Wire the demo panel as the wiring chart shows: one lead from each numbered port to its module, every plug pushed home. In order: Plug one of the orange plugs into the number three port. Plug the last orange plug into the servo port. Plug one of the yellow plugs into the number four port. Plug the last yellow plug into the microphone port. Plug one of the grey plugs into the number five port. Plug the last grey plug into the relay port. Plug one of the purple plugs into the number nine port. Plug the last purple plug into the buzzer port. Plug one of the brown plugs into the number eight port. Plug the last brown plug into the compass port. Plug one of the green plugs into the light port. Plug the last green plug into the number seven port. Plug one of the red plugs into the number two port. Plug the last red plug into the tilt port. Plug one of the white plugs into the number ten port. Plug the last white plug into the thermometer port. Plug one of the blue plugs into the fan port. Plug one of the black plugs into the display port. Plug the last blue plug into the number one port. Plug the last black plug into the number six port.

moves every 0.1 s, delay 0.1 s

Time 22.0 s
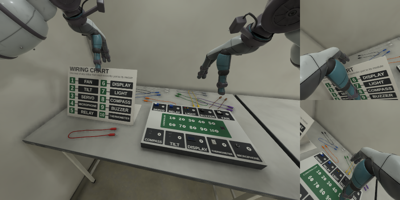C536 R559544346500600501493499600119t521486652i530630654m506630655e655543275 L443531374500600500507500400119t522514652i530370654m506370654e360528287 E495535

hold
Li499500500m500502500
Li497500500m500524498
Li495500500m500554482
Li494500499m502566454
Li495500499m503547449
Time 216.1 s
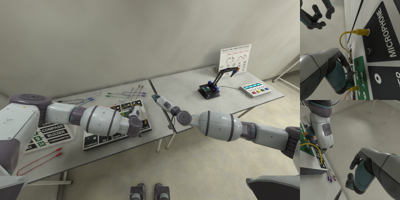C551 R509646371471557577435429528005t524540633i527577636m509554593e642597275 L458667359434559548446508416000t525459633i527433636m509444579e375587309 E500551

Lt501491496i502509494
Lt501490496i502510494
Lt502489495
hold
L500502500t502486493i503514491
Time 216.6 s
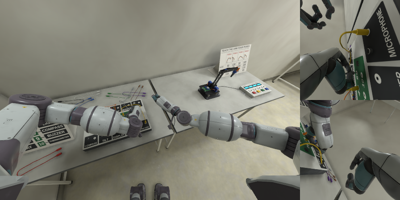C551 R509646371471557577435429528005t524540633i527577636m509554593e642597275 L458667359434559548446508416000t525459633i527433636m509444579e375587309 E500551

L500503500t503482491i504517489
L499505500i504518488
L499507500t503480491i504519488
L499507501t503480490
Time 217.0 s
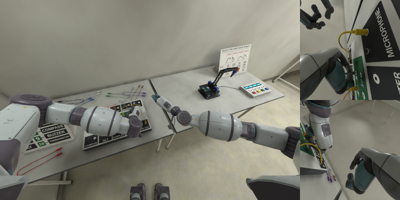C551 R509646371471557577435429528005t524540633i527577636m509554593e642597276 L458668359434559548446508416000t525458633i527433636m509444579e375587309 E500551

L499507501
L498508501
L499509501
L499510501e503501501
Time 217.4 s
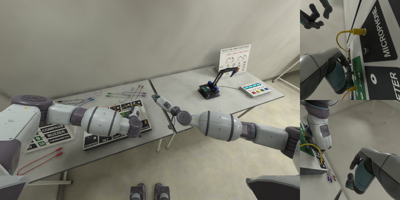C551 R509646371471557577435429528005t524540633i527577636m509554593e642597276 L458669360434559548446508416000t523458633i527433637m509444579e375588309 E500551

L499509501
L499507501t505481491
L499505501
L499503501
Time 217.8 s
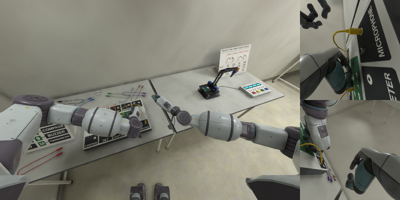C551 R509646371471557576435429528005t524540633i527577636m509554593e642597276 L458671359435559548446508416000t522458633i528433637m509444579e376588310 E500551

L500500500
L500498500
L501497500
hold
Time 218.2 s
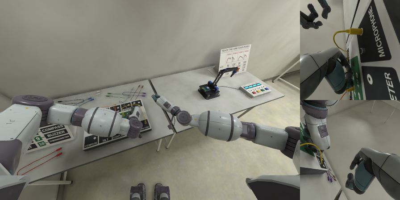C551 R509646371471557576435429528005t524540633i527577636m509554593e642597275 L458671359434559548446508416000t522458633i528433637m509444579e376588309 E500551

L501498500
hold
hold
hold
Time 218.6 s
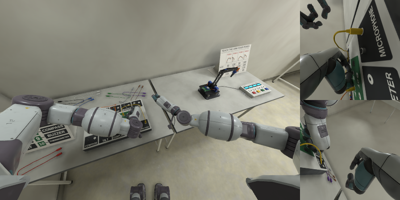C551 R509646371471557577435429528005t524540633i527577636m509554593e642597276 L458670359434558548446508416000t523458634i528433637m509444579e376588309 E500551

Lt502488494i502512492
Lt500498499i500502499
Lt500501500i500499500
hold
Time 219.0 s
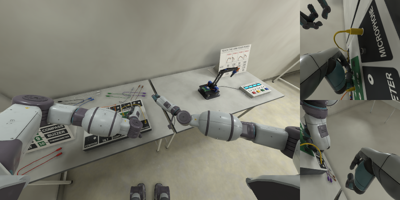C551 R509646371471557577435429528005t524540633i527577636m509554593e642597276 L458670359434558548446508416000t523459634i527433637m509444579e376588309 E500551

Lt500501500i500498500
Lt500501500i500498500
Lt500504500i500496500
Lt500507500i499491499m500501506
Lt501505499m500502509
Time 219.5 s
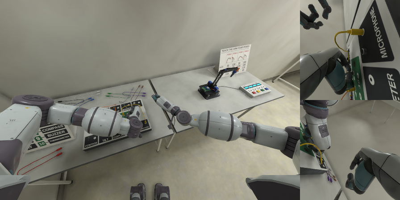C551 R509646371471557577435429528005t524540633i527577636m509554593e642597276 L458670359434559548446508416003t523461634i527431637m509444579e376588309 E500551

Lt501500499i499495499m500502509
L502498499t501497499m500500507
L507493495t500496500m500499505
L511485492t500497500
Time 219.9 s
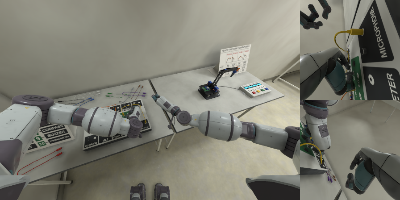C551 R509646371471557577435429528005t524540633i527577636m509554593e642597276 L458670359434559548446508416008t524464633i526423636m509447589e376588309 E500551

L513475490e505494508
L511465493499499499500m500500501e503489509
Re500497503 L508457496498496497500e498485507
L502455501496492495500e495484503
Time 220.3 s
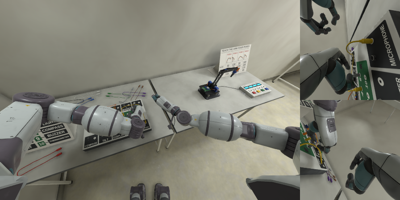C551 R509646371471557577435429528005t524540633i527577636m509554593e642597275 L463660355435559547446508416006t524461633i526423636m509446592e377586312 E500551

L498460511495489492500e494484502
L496471519493487489500
L495479525494486488500
L494484527495486488500
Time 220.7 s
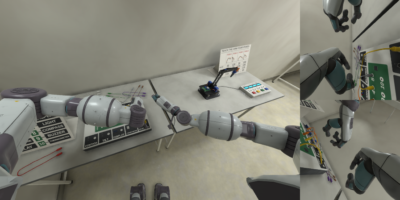C551 R509647371471557576435429528005t524540633i527577636m509554593e642596276 L463645358436569534459507409006t524461633i526423636m509446593e374580313 E500551

L494490527496487488500
L494493526496487487500e497497499
L494494525497487487500e498497500
L494495525498486487500
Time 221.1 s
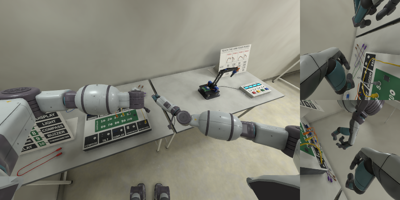C551 R509646371471557576435429528005t524540633i527577636m509554593e642596276 L461641368445582517478505403006t524461633i526423636m509446593e373579312 E500551

L495497524499487488500
L495497523499487488500
L495498522499487487500
L495499522500486487500
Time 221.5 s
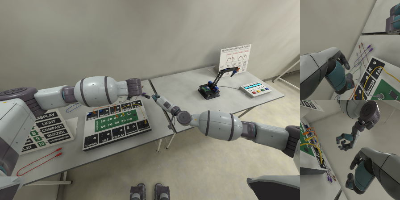C551 R509646371471557577435429528005t524540633i527577636m509554593e642596276 L459639377458591504499504400006t524461633i526423636m509446593e372579311 E500551

L494500522501486488500e499503497
L495500522502487488500e499503497
L495499521503487488500e499504496
L495501520503486488500e500508496
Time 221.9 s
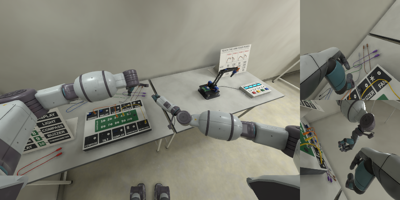C551 R509646371471557577435429528005t524540633i527577636m509554593e642596276 L458639387475597498519503402006t524461633i526423636m509446593e372581310 E500551

L495501520504486488500e500508497
L495502520504486488500e500508497
L495502520505486489500
L496500521506487489500
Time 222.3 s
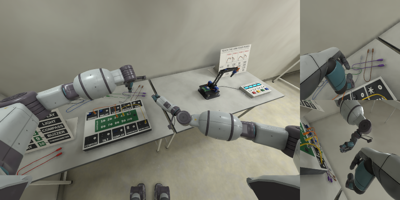C551 R509646371471558576435429528005t524540633i527577636m509554593e642596276 L457640395492600498539501408006t524461633i526423636m509446593e373584309 E500551

L496503520506487489500
L495504520506486490500
L495504521507486490500
L496505520508486490500
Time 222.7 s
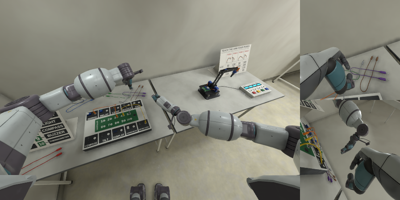C551 R509646371471557576435429528005t524540633i527577636m509554593e642596276 L456641404508600506556501417006t524461633i526423636m509446593e374588308 E500551

L496507520509486491500e505510498
L496507520509486492500
L496508520509486492500
L496512519509486492500
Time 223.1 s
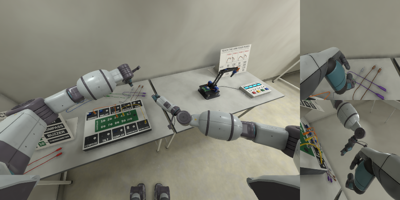C551 R509646371471557577435429528005t524540633i527577636m509554593e642596276 L455643413518596519571500430006t524461633i526423636m509446593e376593307 E500551

L497515518510486493500
L498518517510486494500
L498521515511485494500
L498524512511485494500e515520496
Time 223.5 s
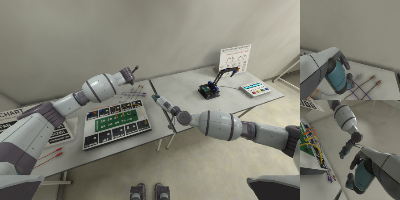C551 R509646371471557576435429528005t524540633i527577636m509554593e642596276 L453648421523591535584500446006t524461633i526423636m509446593e381600306 E500551

L499529507512486495500e516521495
L500532504512486496500e518523494
L501537500512486497500e521526492
L501539499511487498500e522526493
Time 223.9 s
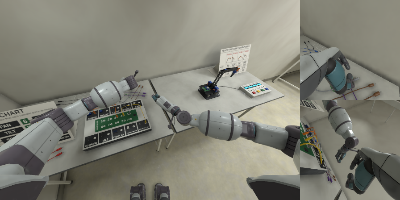C551 R509646371471557577435429528005t524540633i527577636m509554593e642596276 L453659426521582553593499464006t524461633i526423636m509446593e388608304 E500551

L501538500508490499500e520521494
L501532500505494499500
L500518500
L500507499501499500500
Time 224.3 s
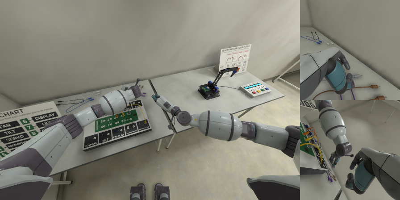C551 R509646371471557576435429528005t524540633i527577636m509554593e642596276 L453673426515575564597500477006t524461633i526423636m509446593e395617301 E500551

L500502499
hold
hold
hold
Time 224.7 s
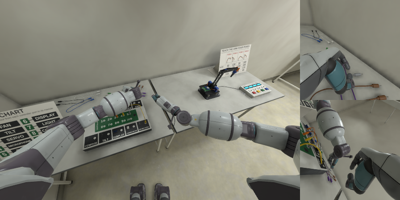C551 R509646371471557577435429528005t524540633i527577636m509554593e642596276 L453675426515574565598500478006t524461633i526423636m509446593e396618301 E500551

hold
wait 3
L499499500
hold
hold
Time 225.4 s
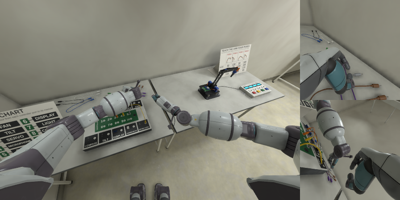C551 R509646371471557577435429528005t524540633i527577636m509554593e642596276 L453675426515574565598500478006t524461633i526423636m509446593e396618301 E500551

hold
L501504514500499500500t500502500i500498499
L501507526500498500500
L502510529500498500500i500498500e525497517
L501513522500498500500e521497513
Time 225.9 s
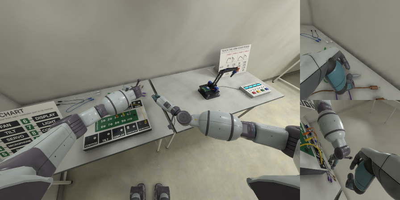C551 R509646371471557577435429528005t524540633i527577636m509554593e642596277 L453677432514574565598500479008t524462633i526421635m509446593e401618304 E500551

L501515513e516500508
L500515505
L500512501
L500509500
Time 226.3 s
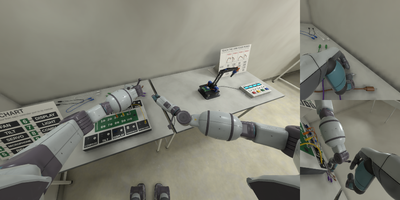C551 R509646371471557576435429528005t524540633i527577636m509554593e642596276 L453682438513575565598500481009t524462633i526421635m509446593e407618307 E500551

L501505501
hold
L500504500
Lt499502501
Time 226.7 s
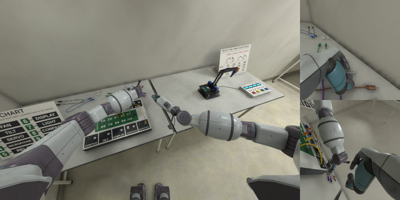C551 R509646371471557577435429528005t524540633i527577636m509554593e642596277 L453684438513574566598500481008t525462632i526421635m509446593e408618307 E500551

hold
hold
Lt499497501i500503500
Lt499496501i500505500
